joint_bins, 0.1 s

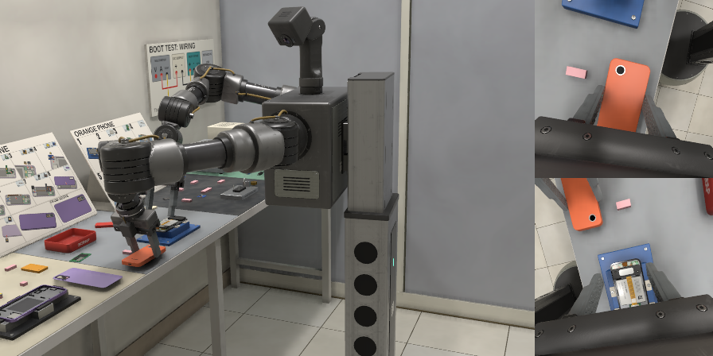R joints 106 -7 -104 93 -54 9 -70, 457 143 884, 3 33 -94, 99 -11 0, 65. L joints 93 61 -98 122 -69 10 -124, 420 300 828, -4 -34 -94, -99 10 0, 57. Torso joints 629. Base. Camera -379 1645 1396, 31 -92 -24, -95 -32 -3

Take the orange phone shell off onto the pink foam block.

127 127 127 127 128 127 128 150 127 128 128 127 129 127 126 93 128 128 128 128
